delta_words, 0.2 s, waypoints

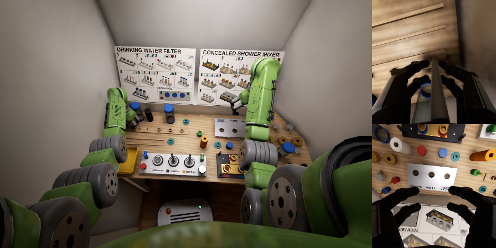R 282 625 445, 0 100 0, -100 0 -7, 53, tips 19 -34 134, 18 34 133, -18 34 133, -18 -35 134. L -328 805 477, -3 100 0, -95 -3 30, 19, tips 18 18 147, 18 -17 147, -18 -17 147, -18 18 147. Base. Camera 842, 0 86 51, 100 0 0

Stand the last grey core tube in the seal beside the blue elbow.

R right 0 close 1t500500500i500500500m500500500r500500500 L close 10t500495500i500506500m500505500r500495500 B500500500
